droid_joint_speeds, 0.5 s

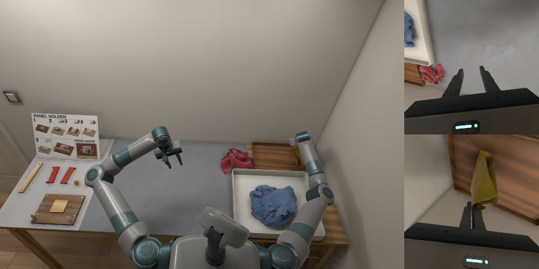R joints 76 40 -59 54 -135 67 4, 902 -542 138, 60 -26 -75, -1 94 -34, 5. L joints 91 46 -64 111 -84 101 -98, 584 210 259, 17 -17 -97, -25 94 -21, 50. Torso joints 632. Base. Camera -287 39 1349, 71 3 -70, 5 -100 2

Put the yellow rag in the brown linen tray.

[-0.06, -0.12, -0.27, 0.21, -0.53, 0.16, 0.31, 0.98, 0.00, 0.00, 0.00, 0.00, 0.00, 0.00, 0.00, 0.61, 0.000, 0.000, 0.000, 0.000]
